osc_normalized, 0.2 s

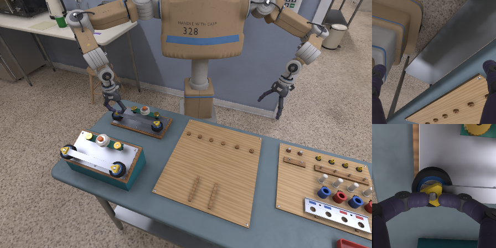R 289 -448 949, 0 0 -100, 37 93 0, 10, tips 0 -14 128, 0 13 128. L 292 342 965, 9 -24 -97, 94 34 0, 126, tips 0 75 146, 0 -74 147. Base. Camera 1078 -120 1653, -70 3 -71, 4 100 0

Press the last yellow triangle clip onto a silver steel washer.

[-0.005, -0.001, -0.008, 0.000, 0.000, 0.000, 0.94, 0.000, 0.012, -0.007, 0.000, -0.014, -0.007, 0.000, 0.000, 0.000, 0.000, 0.000, 0.000, -1.00, 0.000, 0.000, 0.000, 0.000, 0.000, 0.000, 0.000, 0.000, 0.000]
